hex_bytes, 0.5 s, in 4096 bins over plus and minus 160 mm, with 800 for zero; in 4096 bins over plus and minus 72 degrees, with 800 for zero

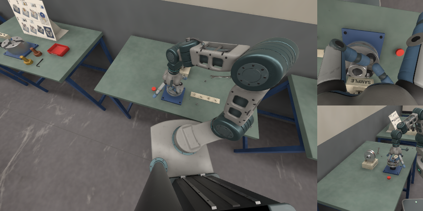R 77 579 390, 0 100 0, -56 0 83, 14, tips 0 -13 128, 124 0 138, 0 20 135, -124 0 138. Base. Camera 684, 0 91 42, 100 0 0

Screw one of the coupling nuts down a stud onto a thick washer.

8008038B18067FD92CF428008008008008008008007CA7CC800800800800800800
